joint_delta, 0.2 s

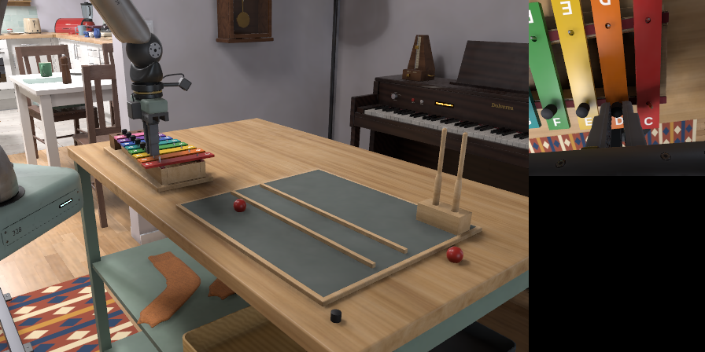R joints -30 15 28 131 -12 36 18, 248 301 883, 0 0 -100, 75 -67 0, 13. Torso joints 465. Base. Camera 776 -670 1186, -24 91 -32, 97 26 0

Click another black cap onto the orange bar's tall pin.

R498509497501495491503487
